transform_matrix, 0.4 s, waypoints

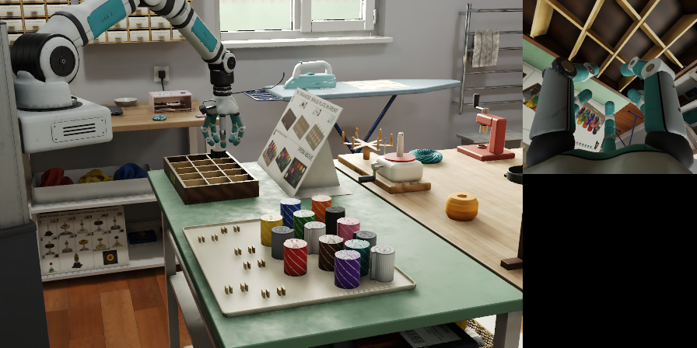R 678 231 926, 0 0 -100, 57 82 0, 62, tips 0 -39 147, 37 -12 147, 23 31 147, -23 31 147, -37 -12 147. Base. Camera -382 -1441 1396, 56 78 -28, 81 -59 -1
matrix: -0.823 0.568 0.001 0.678 0.568 0.823 0.004 0.231 0.001 0.004 -1.000 0.926; gripper: 0.062; thumb: 0.000 -0.039 0.147; index: 0.037 -0.012 0.147; middle: 0.023 0.031 0.147; ring: -0.023 0.031 0.147; little: -0.037 -0.012 0.147
base: 0.000 0.000 0.000

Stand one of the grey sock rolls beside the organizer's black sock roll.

matrix: -0.689 0.725 -0.002 0.637 0.725 0.689 0.004 0.133 0.004 0.002 -1.000 0.929; thumb: 0.000 -0.040 0.147; index: 0.037 -0.012 0.146
